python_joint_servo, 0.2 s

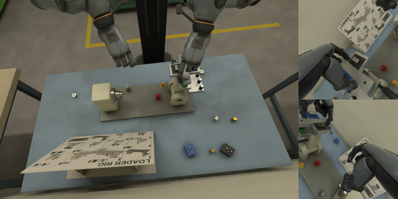R joints 39 69 -26 115 -112 73 -155, 521 -153 307, 0 0 -100, 93 37 0, 19, tips 17 22 108, 26 70 109, 6 44 75, -13 40 67. L joints 45 49 -44 122 45 -79 45, 563 69 282, 0 -1 -100, -92 40 -1, 38, tips 16 -9 124, 27 -82 125, 6 -45 64, -14 -43 57. Torso joints 683. Base. Camera 881 -76 752, -40 -1 -92, 10 99 -5
right.servo_j([0.685, 1.207, -0.450, 2.015, -1.954, 1.272, -2.705])
right.gripper.move(0.019)
right.move_thumb(0.017, 0.022, 0.108)
right.move_index(0.026, 0.070, 0.109)
right.move_middle(0.006, 0.044, 0.075)
right.move_ring(-0.013, 0.040, 0.067)
left.servo_j([0.785, 0.858, -0.760, 2.126, 0.778, -1.382, 0.777])
left.gripper.move(0.038)
left.move_thumb(0.016, -0.009, 0.124)
left.move_index(0.027, -0.082, 0.125)
left.move_middle(0.006, -0.045, 0.064)
left.move_ring(-0.014, -0.043, 0.057)
torso.move(0.683)
base.move(0.000, 0.000, 0.000)

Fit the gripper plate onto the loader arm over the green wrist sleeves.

right.servo_j([0.684, 1.208, -0.449, 2.017, -1.954, 1.272, -2.704])
right.move_thumb(0.018, 0.021, 0.108)
right.move_index(0.026, 0.071, 0.109)
left.servo_j([0.779, 0.857, -0.766, 2.124, 0.769, -1.374, 0.777])
left.gripper.move(0.023)
left.move_thumb(0.019, -0.030, 0.122)
left.move_index(0.025, -0.061, 0.122)
left.move_ring(-0.013, -0.043, 0.057)
